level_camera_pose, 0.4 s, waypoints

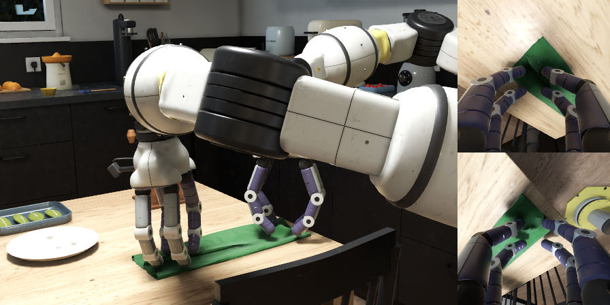R 121 446 1268, -3 99 -10, 98 0 -22, 38, tips 30 -32 235, 29 32 234, -29 32 234, -29 -32 234. L -122 447 1116, 10 99 -2, 21 0 98, 38, tips 30 31 234, 29 -32 234, -29 -32 235, -29 32 234. Camera 1232, 0 21 98, 100 2 0
R530611567497599490598500478038t500500500i500500500m500500500r500500500 L470612529510599498521500598038t500500500i500500500m500500500r500500500

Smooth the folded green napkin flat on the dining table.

R529611567497599490598500478038m500500501r500500501 L470611531510599498521500598038t500500501r500500501
